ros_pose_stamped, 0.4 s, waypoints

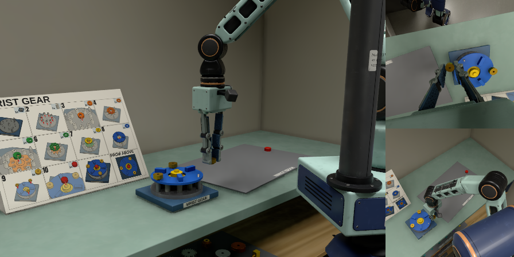R 312 317 114, 0 0 -100, -64 77 0, 25. Base. Camera -691 492 386, 97 -12 -19, -12 -99 0
pose: {position: {x: 0.3117, y: 0.3165, z: 0.1142}, orientation: {x: 0.341, y: -0.940, z: -0.001, w: 0.001}}
gripper: {position: 0.0250}
base: {forward: 0.0000, left: 0.0000, turn_left: 0.000}

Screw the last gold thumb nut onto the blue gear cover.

pose: {position: {x: 0.2859, y: 0.3503, z: 0.1103}, orientation: {x: 0.530, y: -0.848, z: 0.001, w: 0.001}}
gripper: {position: 0.0204}
base: {forward: -0.0013, left: 0.0000, turn_left: 0.000}
